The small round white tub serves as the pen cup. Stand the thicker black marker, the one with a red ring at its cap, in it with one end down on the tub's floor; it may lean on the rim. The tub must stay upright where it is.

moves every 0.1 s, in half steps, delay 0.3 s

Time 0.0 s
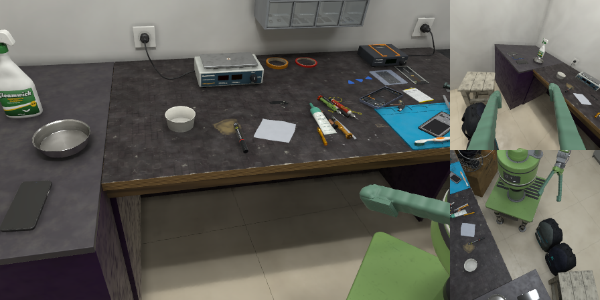C538 R544593317427551546532465588140e608455288

hold
R497502514500504498500
R495504537500508496496
R489508563500516496500
R487512583498524494490
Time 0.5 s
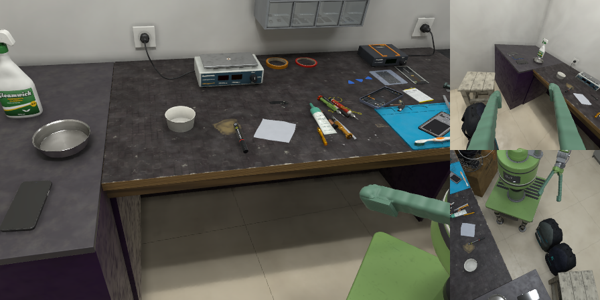C538 R543593318428551547533465588140e608455288

R484516598495528490500
R484516604493530491487
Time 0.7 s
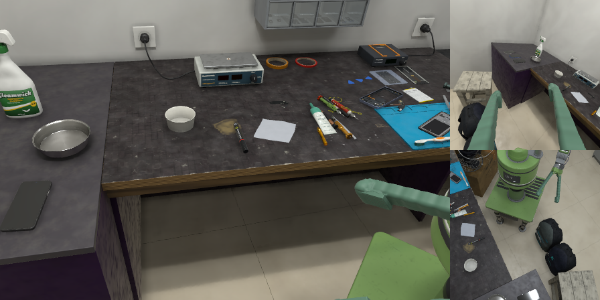C538 R542594325432552551537465586136e604455291

R486516603489532493500
R486516599488534495485
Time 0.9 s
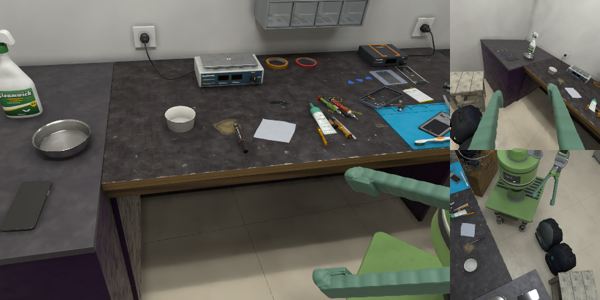C538 R540596336439556557545465582128e597454297

R484518600488534495500
R484520600486532495482
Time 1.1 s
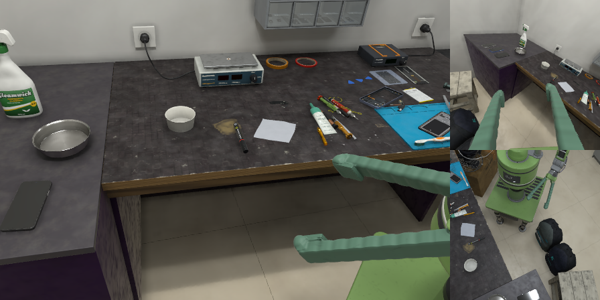C538 R539598347449560561554467577119e591453305

R484520598486532497500
R486520599486532499482
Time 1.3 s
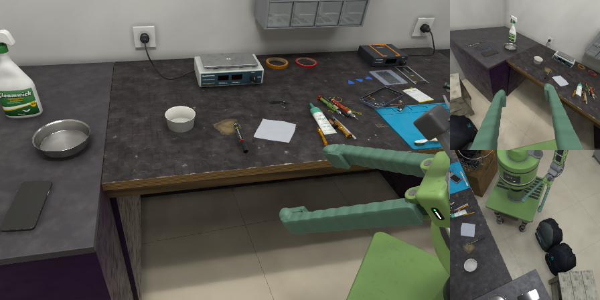C538 R537600359459564564563469571108e585452314

R484520600484530501500
R482522600484528503485
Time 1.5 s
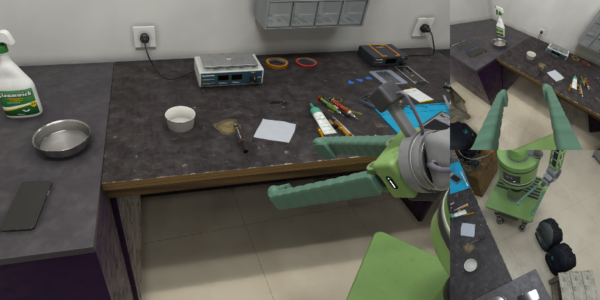C538 R535602370468569565571472565097e580451324

R484524600484526503500
R482526600486524505485
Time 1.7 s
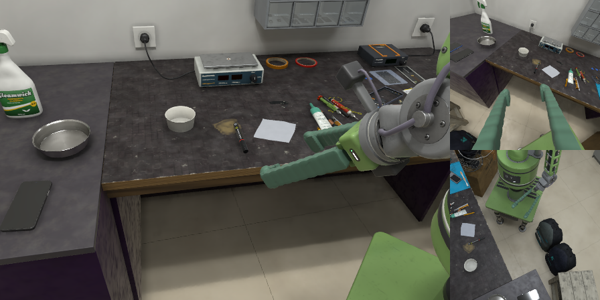C538 R533605381476573564578476557086e577451335

R482526600486522505500
R482528598486522505490
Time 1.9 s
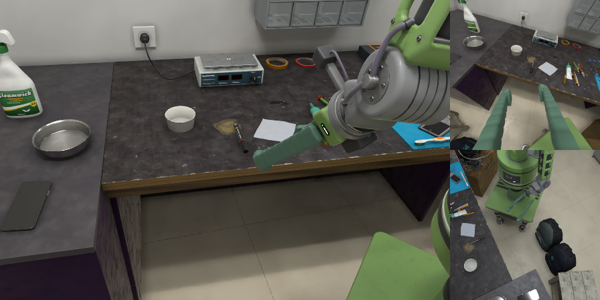C538 R531608393482577561584480550075e574452345

R482530598489520507500
R482534596491516507500
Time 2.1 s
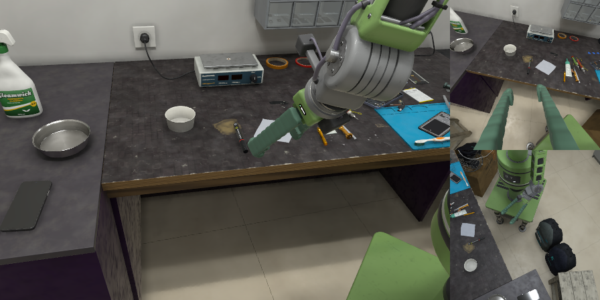C538 R529611404486580558589484543067e572453355

R482536596491514509500
R482540594491514509500
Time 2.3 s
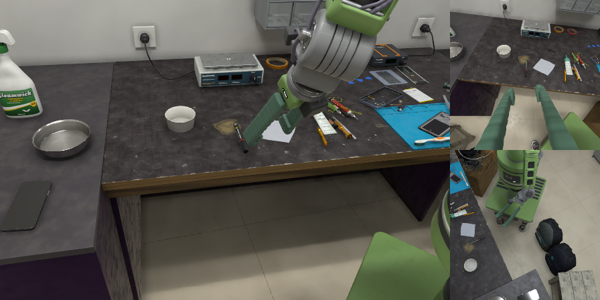C538 R527614415490583555593488536061e570456364

R481546592493512507500
R481550590495510506500
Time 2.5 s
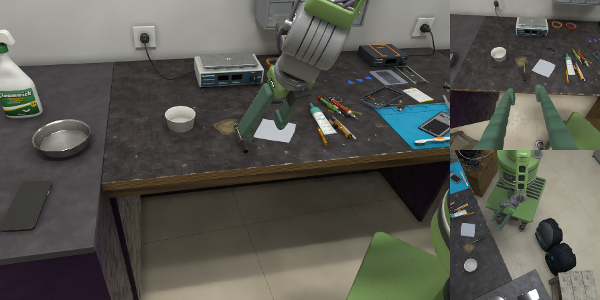C538 R525618426491585552595492531061e569459373

R483554584495508506503
R484560574497506506500
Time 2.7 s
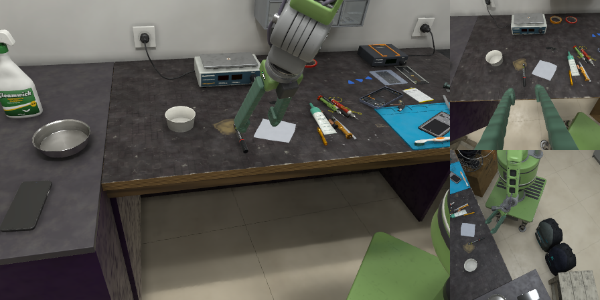C538 R523625439492587549597495525061e567464381

R486556555498504504500
R489544535498502504500
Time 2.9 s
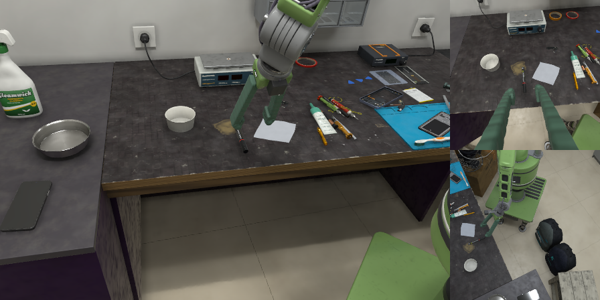C538 R522630446492588547597497522061e566470389

R493526517500502502503
R496510504500500502496
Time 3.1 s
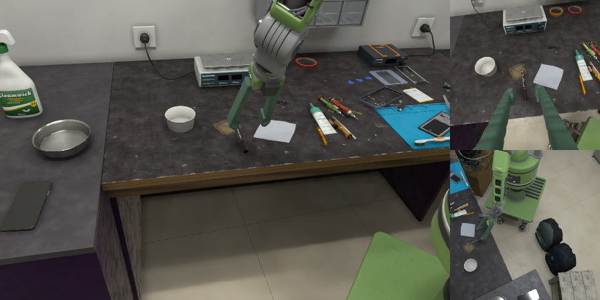C538 R520637454492589546598499520063e564476395

hold
hold
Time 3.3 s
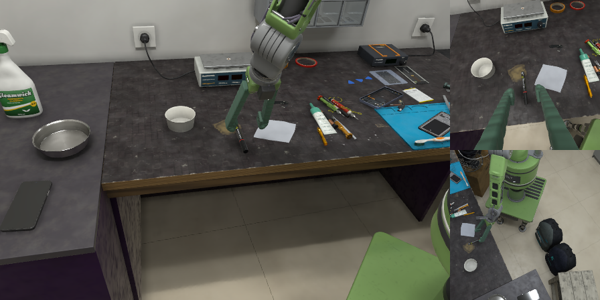C538 R520640455492589546598500519064e563479397

R500500500500500500506
hold
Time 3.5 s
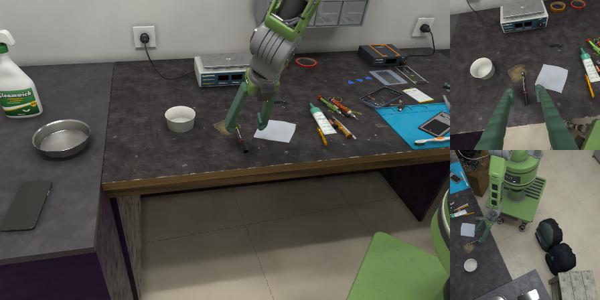C538 R520640455491589546598500519064e563479397

hold
R498512504
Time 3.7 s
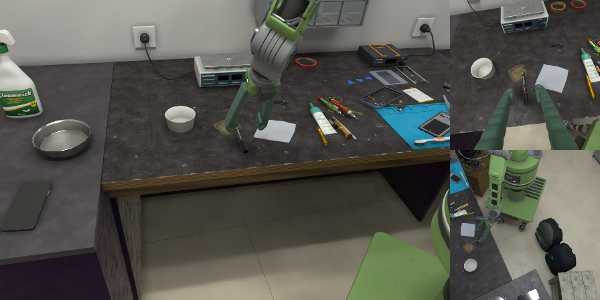C538 R520640455491588546598500519060e563479397

R497526512502500500489
R496540520
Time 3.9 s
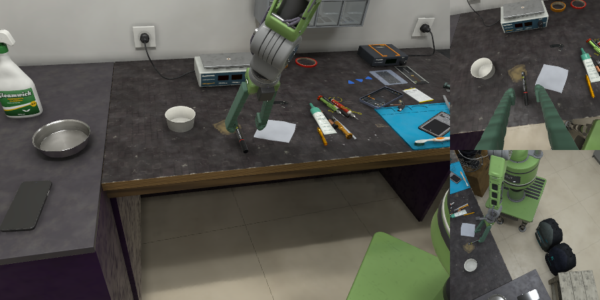C538 R520640455491589546598500519060e563479397

R494546523500500500478
R494544523
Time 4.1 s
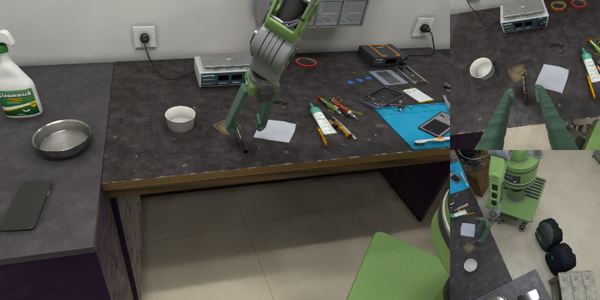C538 R520643457491588546598500519060e562482398

R494540521500500500483
R495530514
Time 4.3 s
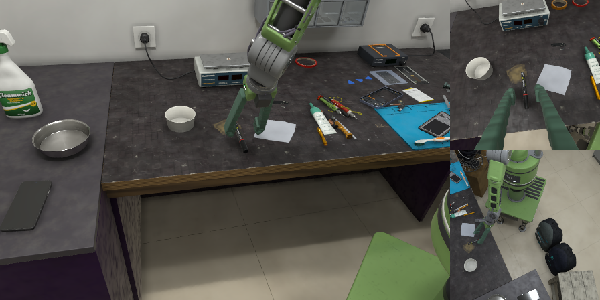C538 R519648459491588546598500519054e560487401

R497518510
R498508506
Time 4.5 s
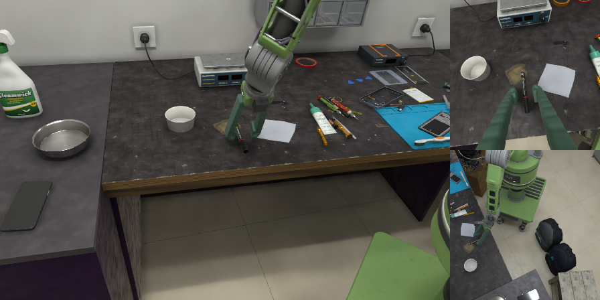C538 R518652462492589546598499519038e559491403

hold
hold
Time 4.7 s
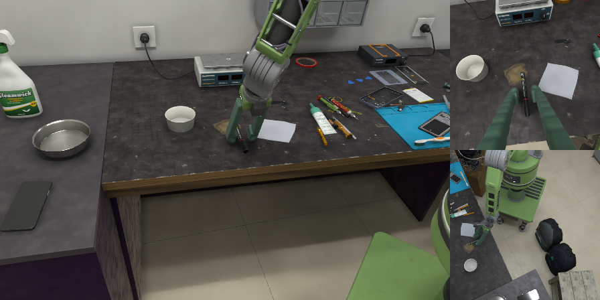C538 R518655463492588546598499519037e559494404

R500500500500500500469
hold
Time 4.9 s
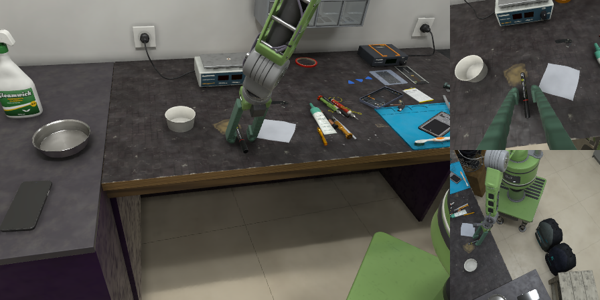C538 R518655463491588546598500519037e559494404

hold
hold
hold
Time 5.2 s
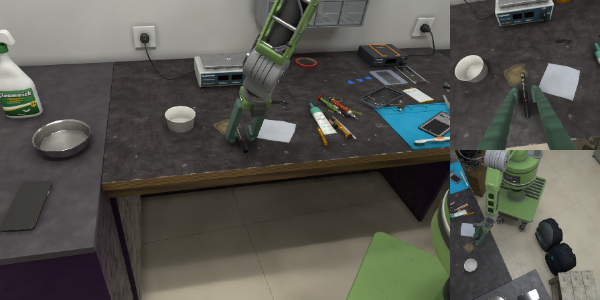C538 R518655463491588546598500519037e559494404

hold
hold
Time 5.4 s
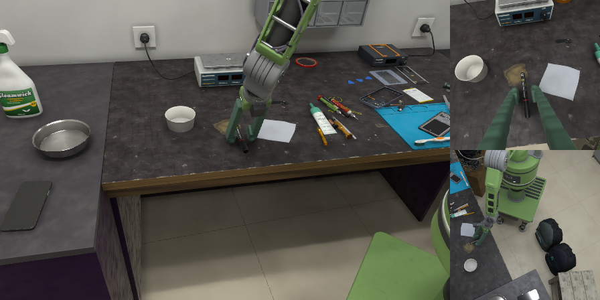C538 R518655463491588546598500519032e559494404

hold
hold
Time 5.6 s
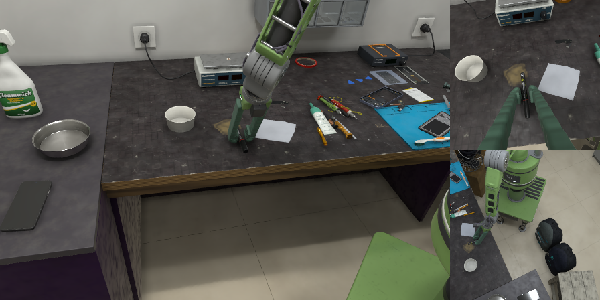C538 R518655463491588546598500519015e559494404

hold
hold
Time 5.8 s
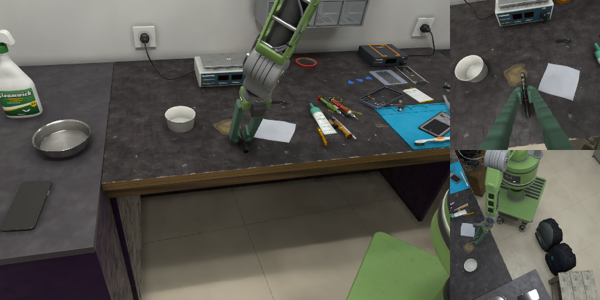C538 R518655463491588546598500519013e559494404

hold
R500498500
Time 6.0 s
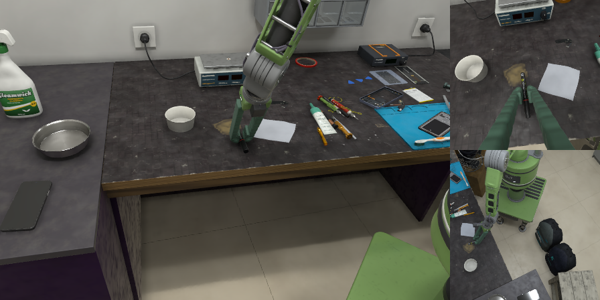C538 R518655463491588546598500519013e559494404

R498484500500502502500
R498468500498504506500
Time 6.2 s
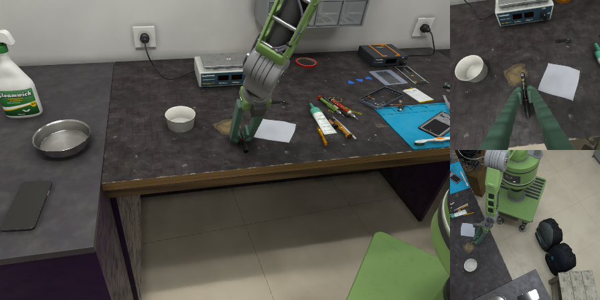C538 R518655463491588546598500519012e559494404

R498458500495510512500
R496454500491516517500
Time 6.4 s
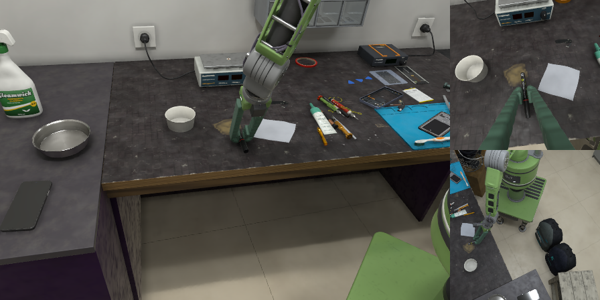C538 R518654463491588546598500518012e559493404

R490452503488520519500
R490452503488522519500
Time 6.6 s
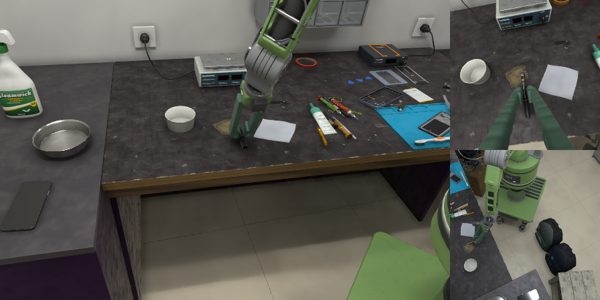C538 R518649463488588545599505515012e561488404

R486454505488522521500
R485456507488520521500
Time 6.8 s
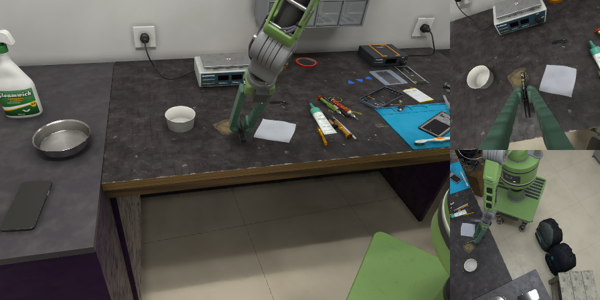C538 R516643463485589542599513507012e565483404

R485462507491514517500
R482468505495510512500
